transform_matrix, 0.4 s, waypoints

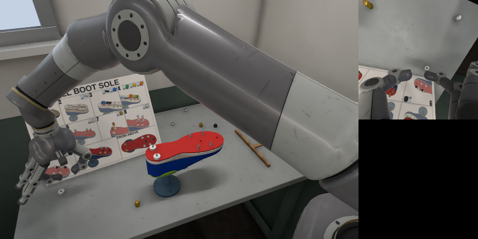R 764 78 92, 2 -1 -100, 32 95 -1, 27, tips 0 -26 158, 30 123 158, 0 23 160, -30 123 159. Base. Camera 190 271 656, 48 -65 -59, -81 -59 -2
matrix: -0.946 0.324 0.016 0.764 0.324 0.946 -0.013 0.078 -0.019 -0.007 -1.000 0.092; gripper: 0.027; thumb: 0.000 -0.026 0.158; index: 0.030 0.123 0.158; middle: 0.000 0.023 0.160; ring: -0.030 0.123 0.159
base: 0.000 0.000 0.000

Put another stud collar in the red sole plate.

matrix: -0.972 0.226 0.067 0.810 0.225 0.974 -0.018 0.109 -0.069 -0.002 -0.998 0.035; index: 0.030 0.125 0.157; middle: 0.000 0.024 0.160; ring: -0.030 0.125 0.157
